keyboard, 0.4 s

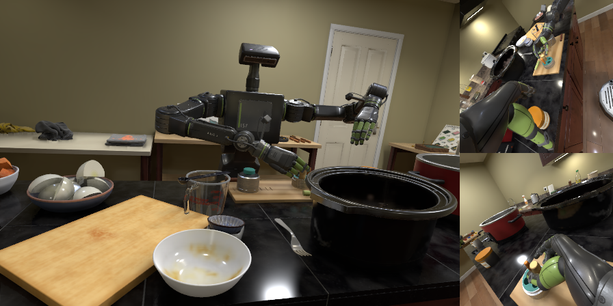R 270 240 926, 78 48 39, 47 -4 -88, 17, tips 15 24 124, 16 69 125, 7 44 71, -10 42 63, -22 40 57. L 531 154 1111, 0 100 0, 61 0 79, 96, tips 15 12 123, 21 -106 124, 4 -106 125, -13 -107 122, -28 -104 102. Base. Camera 325, 2 22 98, 100 -8 0

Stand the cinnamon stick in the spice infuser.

R> a54 r47 w2 k2 e2 j5 middle 0 0 1 ring 0 0 1 little 0 0 1
